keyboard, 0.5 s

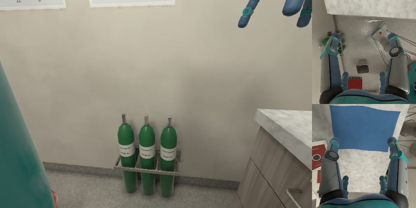R 459 -2 -117, 0 100 0, -65 0 76, 126, tips 0 -73 123, 72 0 123, 0 72 123, -72 0 123. L 209 -44 231, 0 100 0, 66 0 -75, 126, tips 0 73 123, 73 0 123, 0 -73 123, -73 0 123. Base. Head 49 23. Camera 190, 0 39 92, 100 0 0

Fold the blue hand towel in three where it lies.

R> r1 B 14 13 -18.1
